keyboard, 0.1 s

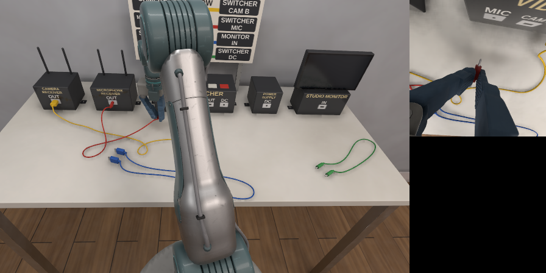R -136 577 721, 2 100 0, 99 -2 -11, 7. Base. Camera 637, 4 68 73, 100 -5 0

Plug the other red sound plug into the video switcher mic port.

> d5 f3 w2 q2 j1 x3
